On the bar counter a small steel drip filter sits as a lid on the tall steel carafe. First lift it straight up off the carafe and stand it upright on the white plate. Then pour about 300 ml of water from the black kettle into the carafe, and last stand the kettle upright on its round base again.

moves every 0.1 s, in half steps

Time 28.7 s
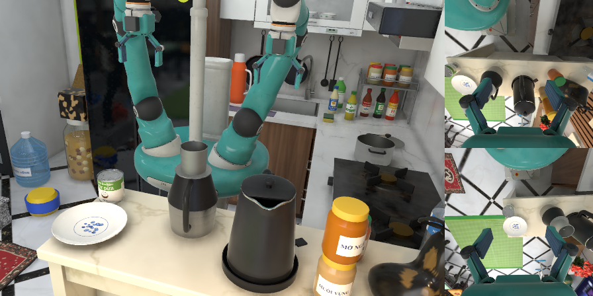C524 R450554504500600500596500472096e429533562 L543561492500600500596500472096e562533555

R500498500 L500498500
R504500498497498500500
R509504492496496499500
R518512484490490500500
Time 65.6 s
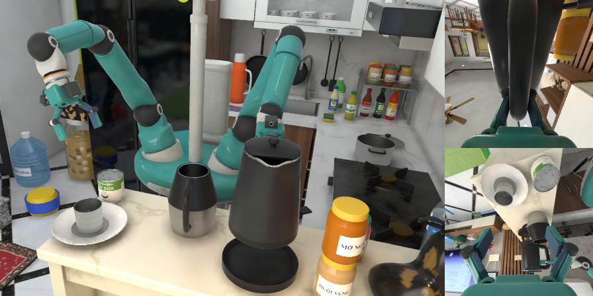C524 R417595471541588476551500586096e407548555 L535591442489509401599500489004e560540552

R500538503e500542500 L500530503e500542500
R500536503e500542500 L500530503492500501500e500542500
R499538504e500544500 L500534503e500544500
R500540503e500544500 L500534503e500544500
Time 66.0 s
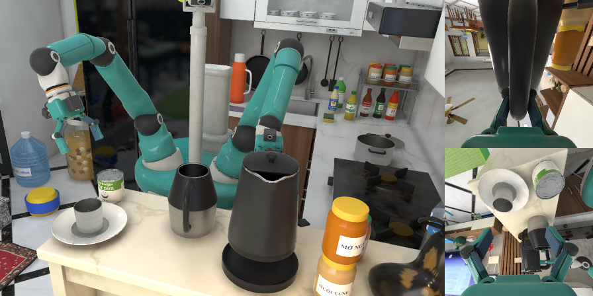C524 R417604471541588476551500586096e407557555 L536600442489507401599500488004e560549552

R500538503e501544498 L499534502e500544503
R500528503e501544498 L499522502e501544511
R500514503 L500508503493500502500
hold
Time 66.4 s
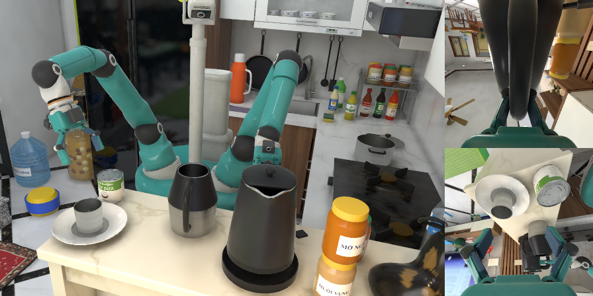C524 R417611471541588476551500586096e407566555 L535607442488507401599500488004e560558553

hold
R497498503
hold
hold
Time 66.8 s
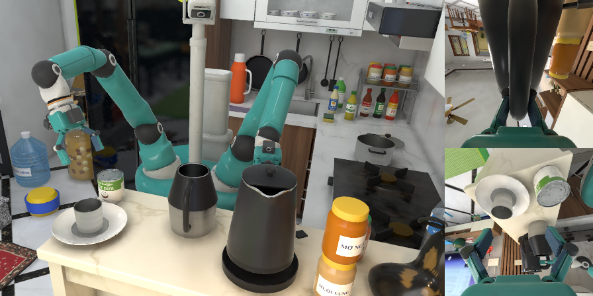C524 R417611471541588476551500586096e407565555 L536607442488507401599501488004e560557553

L499494502
L497500500
L497506500
L497508500
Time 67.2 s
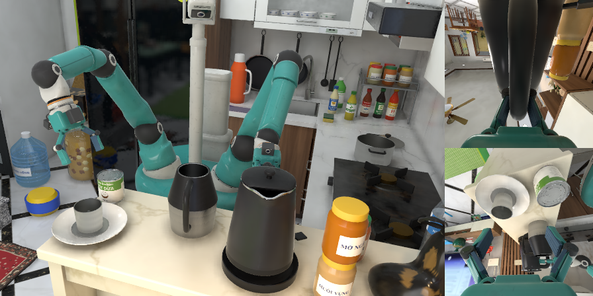C524 R417611471541588476551500586096e407565555 L535609442488507401599501488004e560557551

L499508502497500500500
L497506503
L499506504
L500504503
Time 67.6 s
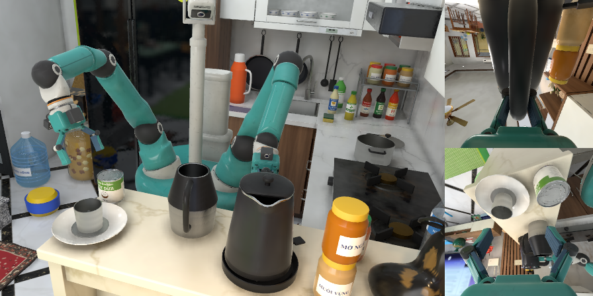C524 R417611471541588476551500586096e407565555 L535612442488508401599501488004e560558548

L502502501
L500500503
hold
hold
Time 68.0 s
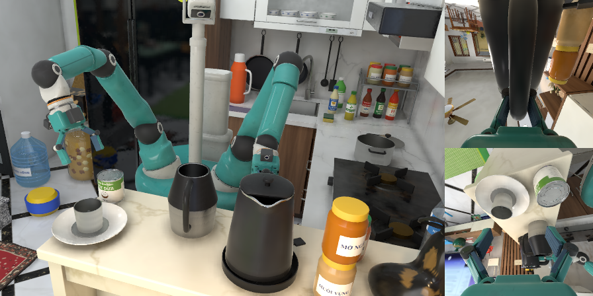C524 R417611471541588476551500586096e407565555 L535613442488507401599500488004e560558547

L502494501494500501500
hold
L500494500
hold
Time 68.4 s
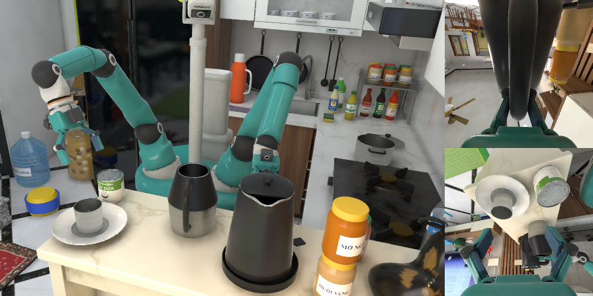C524 R417611471541588476551500586096e407565555 L535613442488506401599500488004e560558547

L500498500500500500540
L500498500500500500540
L502498501499500502540
L502498504499500502540
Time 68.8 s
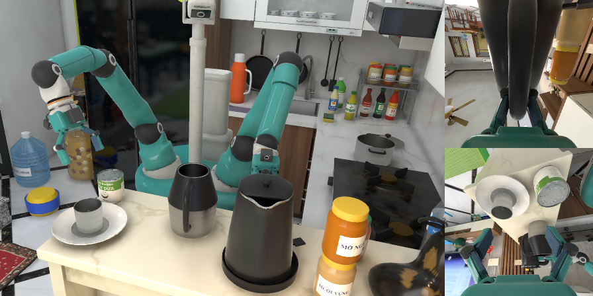C524 R417611471541588476551500586096e407565555 L535613441488507401599500488014e560558547

L500498503498500499540
L499496502498500499540
hold
hold
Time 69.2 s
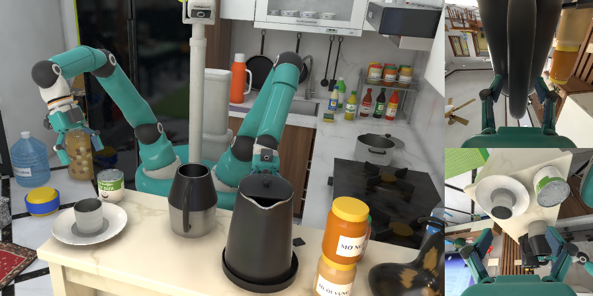C524 R417611471541588476551500586096e407565555 L535613442489507401599500488066e560558547

hold
L500496503
L501492506502500501500
L502478517
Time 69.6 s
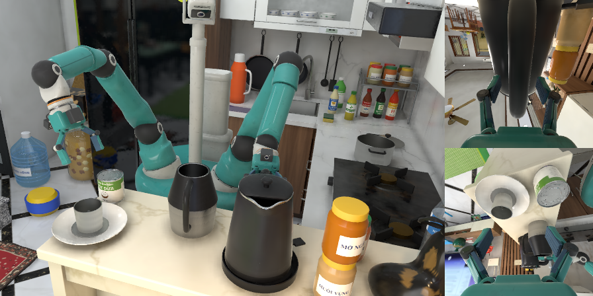C524 R417611471541588476551500586096e407565555 L535613442488507401599500488067e560558548

L503462528
L503444538500502500500
L502430542497504500500
L504422542497504500500
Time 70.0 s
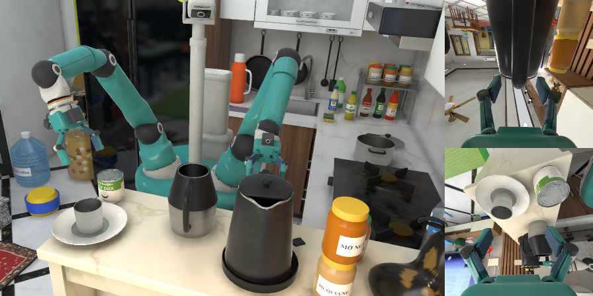C524 R417611471541588476551500586096e407565555 L535602449487506401599500487067e561557563

L507422542
L506436533498502499500
L502456523497504500500
L501476511
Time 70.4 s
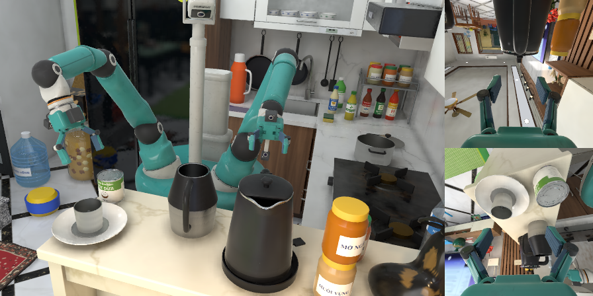C524 R417611471541588476551500586096e407565555 L536589457485505401599500485067e563560579

L500490503500500500500
hold
hold
hold
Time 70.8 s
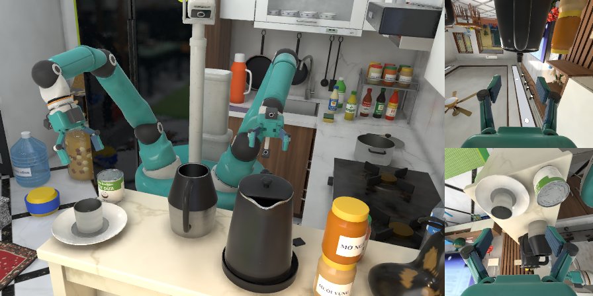C524 R417611471541588476551500586096e407565555 L536588457485505401599500485067e563560579

hold
hold
L500498497
hold
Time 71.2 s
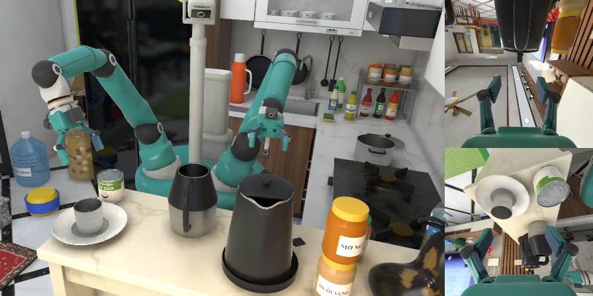C524 R417611471541588476551500586096e407565555 L536589457485505401599500485067e563560579

hold
hold
hold
hold
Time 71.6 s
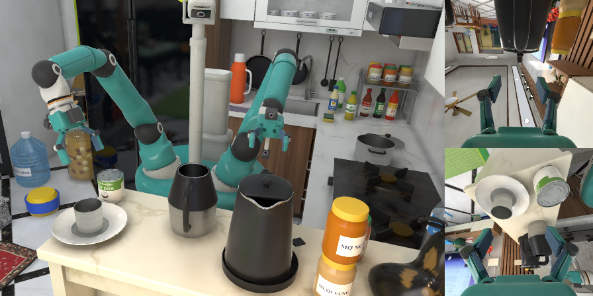C524 R417611471541588476551500586096e407565555 L536589456485505401599500485067e563560579

hold
hold
hold
hold
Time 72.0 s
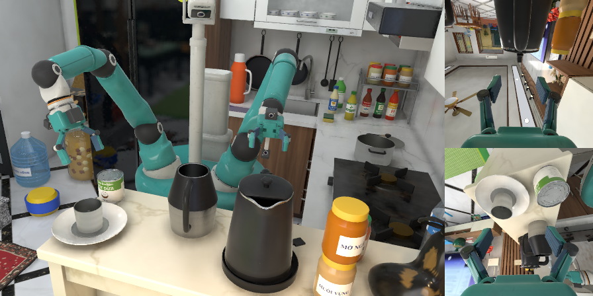C524 R417611471541588476551500586096e407565555 L536589456485505401599500485067e563560579

hold
hold
hold
hold
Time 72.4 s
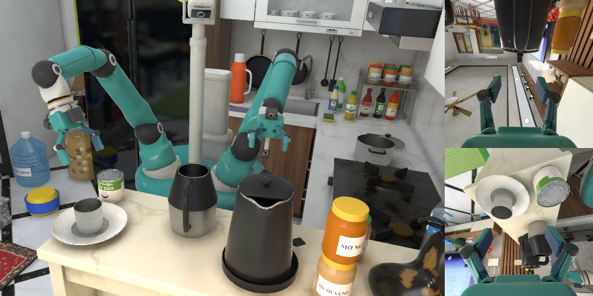C524 R417611471541588476551500586096e407565555 L536589456485505401599500485067e563560579

hold
hold
hold
hold
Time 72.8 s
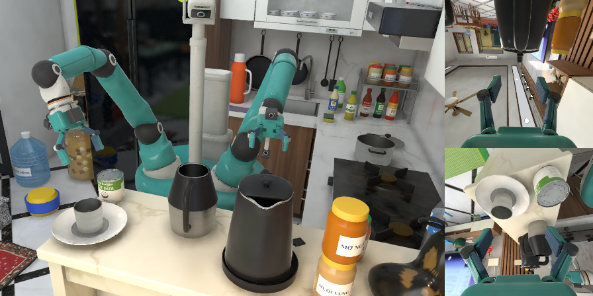C524 R417611471541588476551500586096e407565555 L536589456485505401599500485067e563560579

done
